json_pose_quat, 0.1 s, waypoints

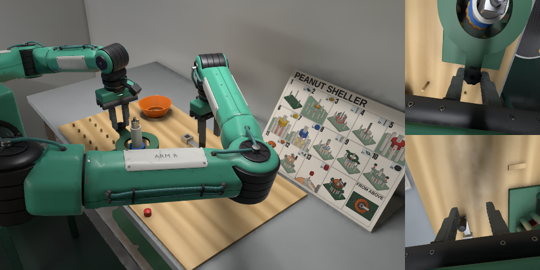R 631 -190 131, 0 0 -100, -99 14 0, 45. L 505 60 125, 0 0 -100, -98 18 0, 27. Camera -71 -777 723, 63 55 -54, 66 -75 1
{"right": {"position": [0.631, -0.190, 0.131], "rotation": [0.001, -0.658, 0.753, -0.002], "gripper": 0.045}, "left": {"position": [0.505, 0.060, 0.125], "rotation": [0.000, -0.640, 0.768, -0.002], "gripper": 0.027}}

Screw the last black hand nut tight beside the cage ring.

{"right": {"position": [0.632, -0.190, 0.131]}, "left": {"position": [0.505, 0.061, 0.126], "rotation": [-0.001, -0.497, 0.868, -0.002], "gripper": 0.023}}
